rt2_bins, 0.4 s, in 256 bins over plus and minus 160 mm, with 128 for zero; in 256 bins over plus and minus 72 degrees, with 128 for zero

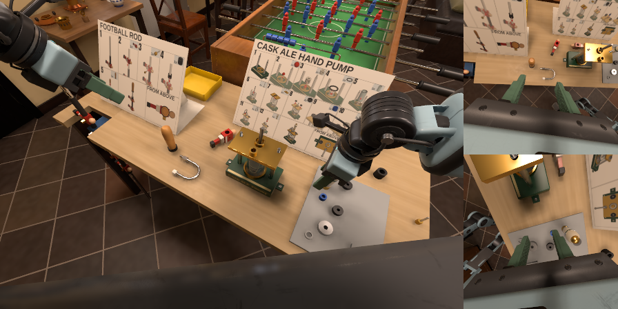R 403 -256 139, 8 11 -99, 77 -63 -1, 46. L 543 207 324, 35 -36 -87, -71 -71 0, 60. Base. Camera 175 -7 580, 58 -6 -81, -10 -100 0

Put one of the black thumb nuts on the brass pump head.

0 100 79 86 120 134 124 149 128 128 128 128 128 128 117 128 128 128
